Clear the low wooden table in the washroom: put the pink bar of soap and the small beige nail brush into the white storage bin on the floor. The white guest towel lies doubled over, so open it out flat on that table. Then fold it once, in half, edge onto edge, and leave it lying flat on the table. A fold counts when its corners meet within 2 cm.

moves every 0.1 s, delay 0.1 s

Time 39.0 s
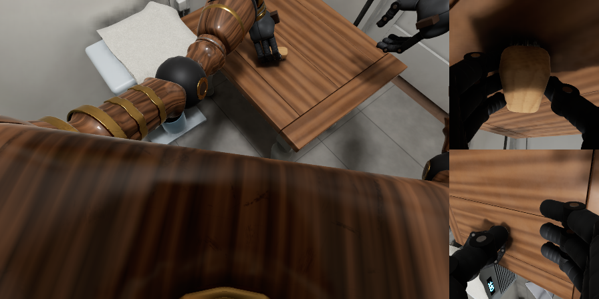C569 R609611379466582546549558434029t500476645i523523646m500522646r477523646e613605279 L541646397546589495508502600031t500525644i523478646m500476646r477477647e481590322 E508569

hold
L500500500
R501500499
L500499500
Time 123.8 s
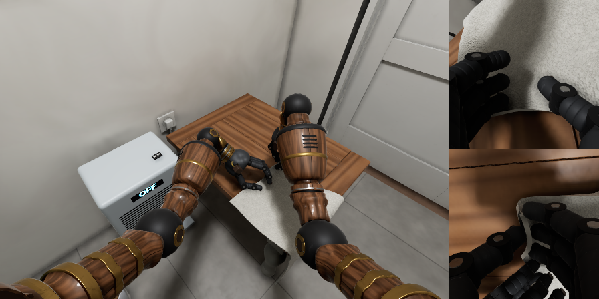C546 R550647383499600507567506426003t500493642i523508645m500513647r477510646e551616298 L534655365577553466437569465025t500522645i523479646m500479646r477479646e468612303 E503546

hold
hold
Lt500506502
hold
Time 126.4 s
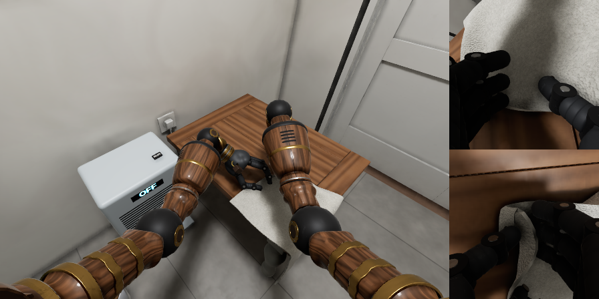C546 R553656381520597489566478428013t500487643i523516647m500517647r477516647e547610303 L534655366577553466437569465026t500522645i523479646m500479646r477479646e468612303 E503546

R506502501499500498500t500485503m500503499
R508501505500499498500t500488502i500502500m500502500r500502500
R509501506501499498500
R509501506501500498500t500493501i500501500r500501500
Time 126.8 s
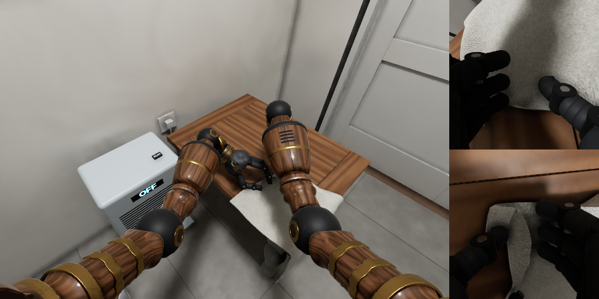C546 R555656381524596489566475429027t500476645i523519646m500520646r477519647e547609303 L534655366578553466437570465026t500522645i523479646m500479646r477479646e468612303 E503546

R509502507501500497500t500501500i500499500r500498499
R510502507501500497500t500508498i500496499m500498500r500496499
R510501507501500498500t500513497i500494499m500495499r500494499
R510501507502500498500t500511497r500494499
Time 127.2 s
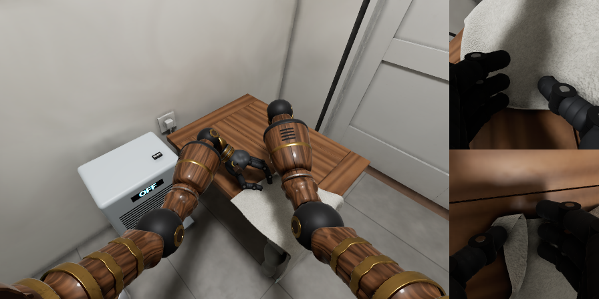C546 R558656384527596490565474429026t500476644i523519646m500520646r477518646e549608304 L534655366578553466437570465025t500522645i523479646m500479646r477479646e468612303 E503546

R509499507503499497500t500507498r500496499
R508499507503499497500t500502500
R508499508503499497500t500492503i500507501m500505501r500507501
R508499508503498496500i500507501
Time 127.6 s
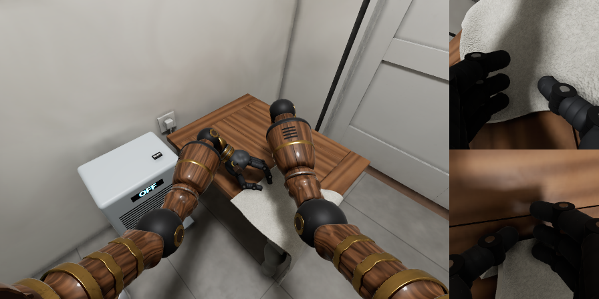C546 R563656387530595494565474428013t500486642i523514645m500516645r477513645e550607305 L534655365577553466437569465025t500522645i523479646m500479646r477479646e468612303 E503546

R508499508503498496500
R508498508503499497500
R508498508503499497500
R508498508504499498500
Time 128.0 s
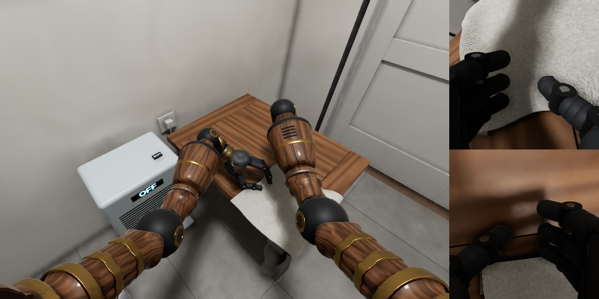C546 R566655390536593498565474429025t500478645i523521646m500520646r477520646e551606306 L534655365577553466437569465025t500522645i523479646m500479646r477479646e468612303 E503546

R507494510506499500500
R506488511509500503500
R505486513510500505500
R505487512509499504500
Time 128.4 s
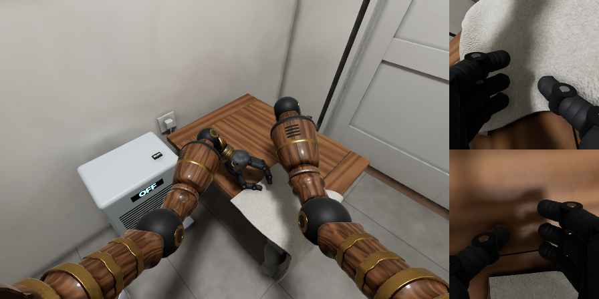C546 R569652395535593507566481427025t500478645i523521646m500521646r477520646e552607306 L534655365577553466437569465025t500522645i523479646m500479646r477479646e468612303 E503546

R503492507506500502500 Lt500507501
R501498502502500501500
hold
hold
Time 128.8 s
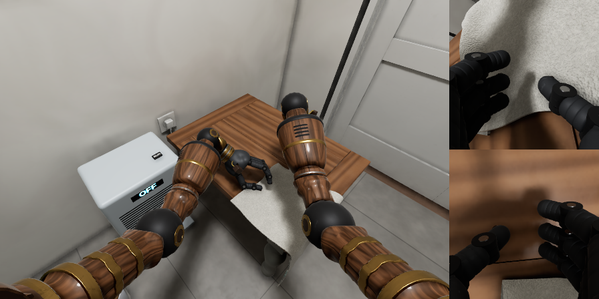C546 R571649399532594516567490426025t500478645i523521646m500521646r477520646e554608305 L534655365577553466437569465026t500522645i523479646m500479646r477479646e468612303 E503546

R500499500
hold
hold
hold
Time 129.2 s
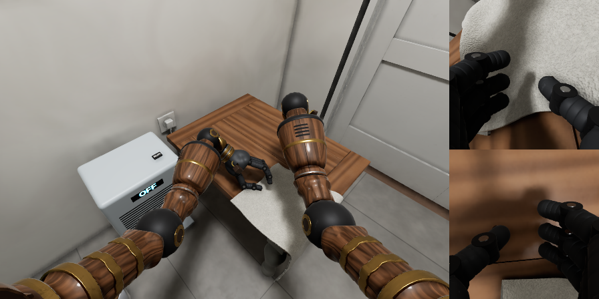C546 R571649399531594516567490426025t500478645i523521646m500521646r477520646e554608305 L534655365578553466437569465026t500523645i523479646m500479646r477479646e468612303 E503546

hold
Lt500506502
hold
Rt500499500i500501500m500501500r500501500
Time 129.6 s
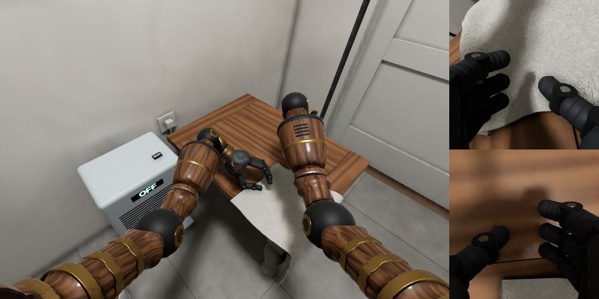C546 R571649399531594516567490426025t500478645i523521646m500521646r477520646e554608305 L534655365578553466437569465026t500523645i523479646m500479646r477479646e468612303 E503546

R501499497500500503500t500490500i500509500m500510500r500510500
R504498491501500506500t500482500i500518500m500518500r500518500
R508498485501499510500t500479500i500520500m500520500r500521500
R509497480501499514500i500515500m500515500
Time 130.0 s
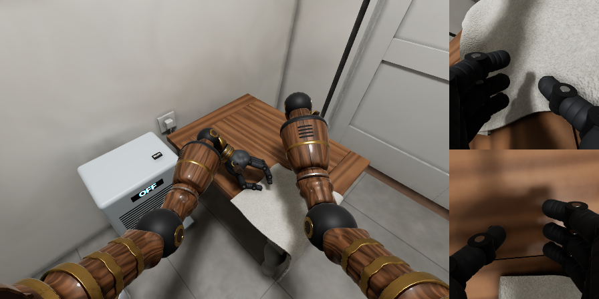C546 R571648397527595516567493426040t500471645i523528647m500528646r477528647e556610303 L534655365578553466437569465026t500523645i523479646m500479646r477479646e468612303 E503546

R511496478501499516500
R512495476501499518500 Lt500505501
R511496475501499518500
R510497476501499518500t500499500
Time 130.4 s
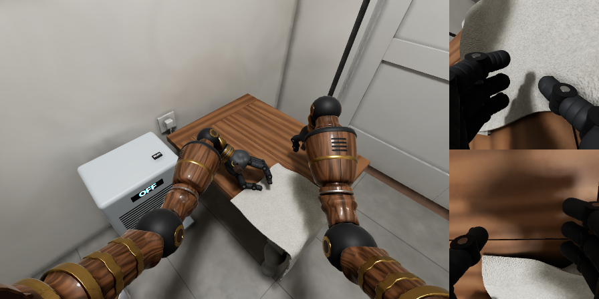C546 R575647387504598519568511427069t500456645i523542647m500542647r477543646e568618296 L534655365578553466437569465026t500523645i523479646m500479646r477479646e468612303 E503546

R510498475502499516500
R510499472504499513500
R508502468506499511500
R507505466507499509500
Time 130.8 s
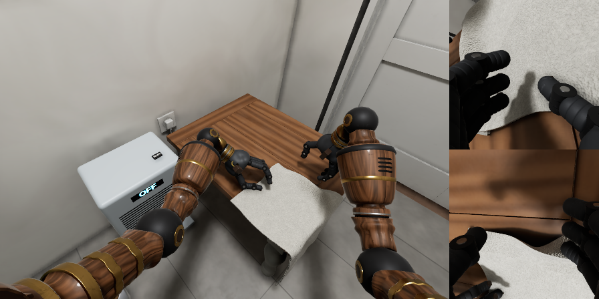C546 R579646376482596523565529429070t500455645i523543647m500543646r477543646e583624284 L534655365577553466437569465026t500522645i523479646m500479646r477479646e468612303 E503546

R505507470506500507500 Lt500506502
R501508479505500506500
R497510490
R494512500
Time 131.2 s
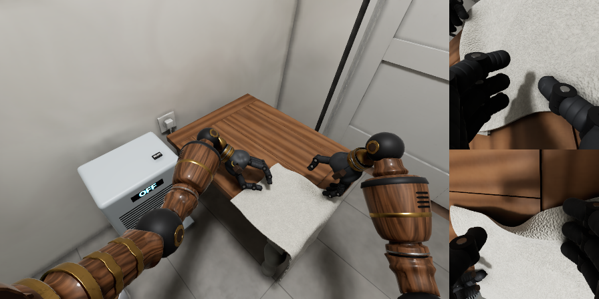C546 R581648365473591531561541433070t500455645i523543647m500543646r477543646e596629266 L534655366577553466437569465026t500522645i523479646m500479646r477479646e468612303 E503546

R493510507500500501500
R493505511
R493502513 Lt500505501
R493501514
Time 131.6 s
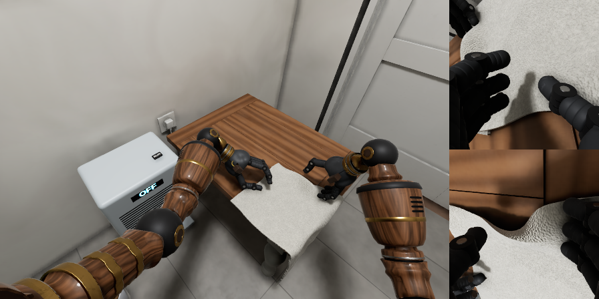C546 R578652366470590532560544434070t500455645i523543647m500543646r477543646e593630267 L534655365577553466437569465026t500523645i523479646m500479646r477479646e468612303 E503546

R494500514
R493500513
R493500513
R493500514
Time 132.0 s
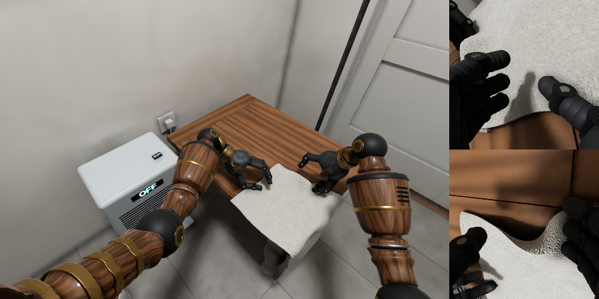C546 R575652372470590532560544433070t500455645i523543647m500543646r477543646e587630273 L534655365577554466437569465026t500522645i523479646m500479646r477479646e468612303 E503546

R493499514r500498500
R493500513
R493500513
R493500513
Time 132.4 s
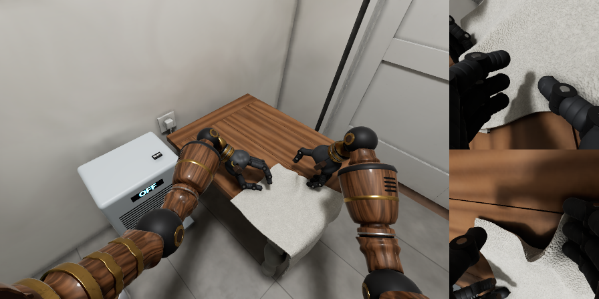C546 R572652378470590532561544434070t500455645i523543647m500543646r477544646e583628278 L534655365577553466437569465026t500522645i523479646m500479646r477479646e468612303 E503546

R493500513r500497500
R494500512
R495500508r500497501
Rr500497501
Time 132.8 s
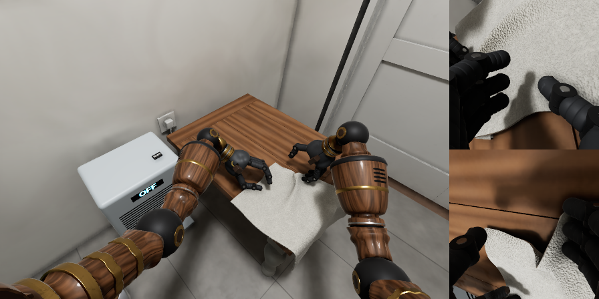C546 R569652383470590532561544434070t500455645i523543647m500543646r477544646e579626283 L534655365577554466437569465026t500522645i523479646m500479646r477479646e468612303 E503546

hold
hold
hold
hold
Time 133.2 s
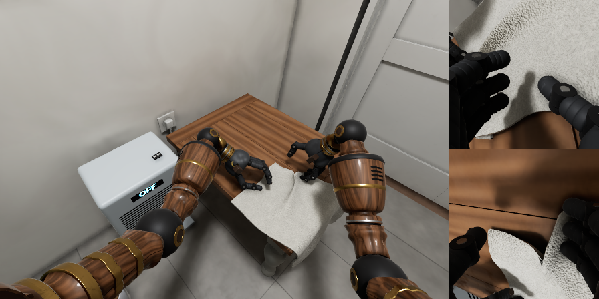C546 R568652384470590532561544434070t500455645i523543647m500543646r477542647e579626284 L534655365577553466437569465026t500522645i523479646m500479646r477479646e468612303 E503546

Rr500499500
hold
hold
hold
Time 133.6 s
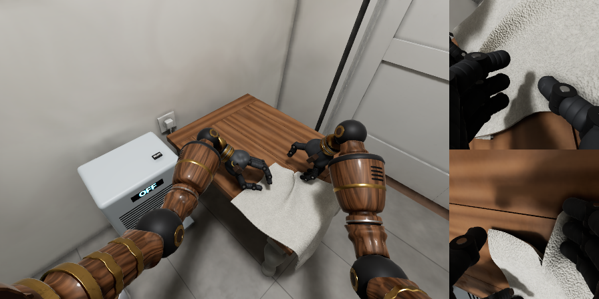C546 R568652384470590532561544434070t500455645i523543647m500543646r477542647e579626284 L534655365577553466437569465026t500522645i523479646m500479646r477479646e468612303 E503546

Rr500500499
hold
hold
hold
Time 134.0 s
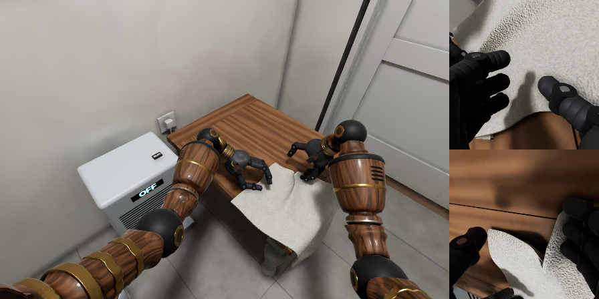C546 R568652384470590532561544434070t500455645i523543647m500543646r477543646e579626284 L534655365577553466437569465026t500522645i523479646m500479646r477479646e468612303 E503546

hold
hold
hold
hold
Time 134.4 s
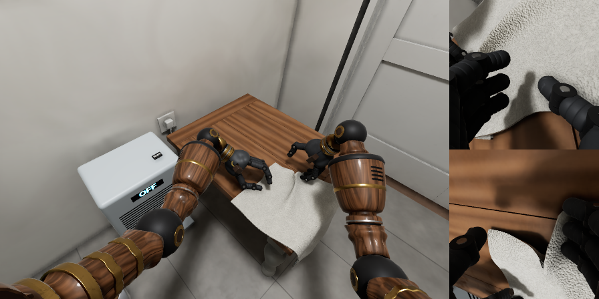C546 R568652384470590532561544434070t500455645i523543647m500543646r477543646e579626284 L534655365577553466437569465026t500522645i523479646m500479646r477479646e468612303 E503546

Rr500499501
hold
hold
hold
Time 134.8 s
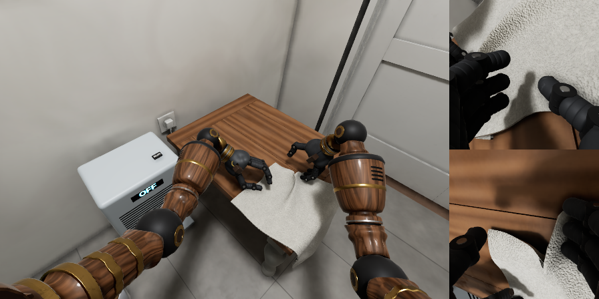C546 R568652384470590532561544434070t500455645i523543647m500543646r477543647e579626284 L534655365577553466437569465026t500522645i523479646m500479646r477479646e468612303 E503546

hold
hold
hold
hold
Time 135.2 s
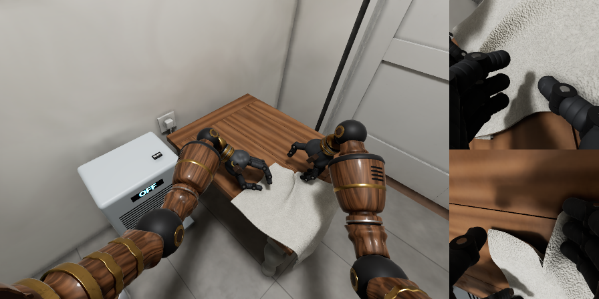C546 R568652384470590532561544433070t500455645i523543647m500543646r477543647e579626284 L534655365577553466437569465026t500522645i523479646m500479646r477479646e468612303 E503546

R504500497r500500499
R508501493
R510502491
R509503492
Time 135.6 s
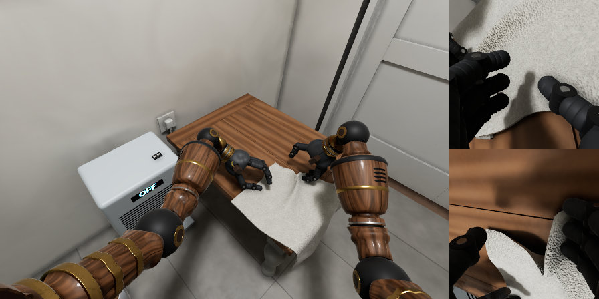C546 R570653382471590532561544433070t500455645i523543647m500543646r477542646e580626282 L534655365577553466437569465026t500522645i523479646m500479646r477479646e468612303 E503546

R509503494r500500501
R510503494
R512502494
R514502494r500502500
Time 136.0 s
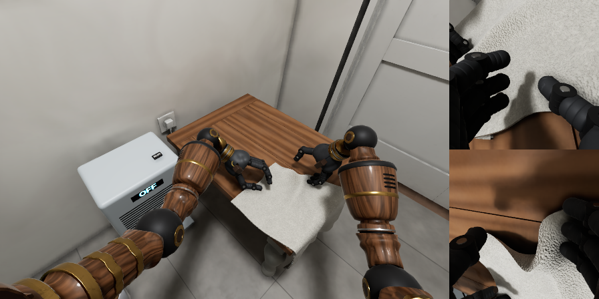C546 R574653379470590532560544434069t500455645i523543647m500542646r477541646e584627279 L534655365577553466437569465026t500522645i523479646m500479646r477479646e468612303 E503546

R514501494r500503500
R514501494r500504500
R513502494m500503500
R512501495r500505500
